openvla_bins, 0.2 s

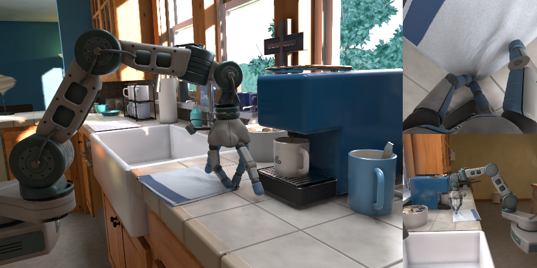R 75 117 839, 7 98 18, 86 -15 48, 0, tips 0 -8 159, 107 0 151, 0 11 160, -107 0 150. Camera 285, -5 -98 -17

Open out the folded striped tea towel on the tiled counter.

126 112 128 128 128 128 0 128 128 128 128 128 128 128 128 128 128 128 128
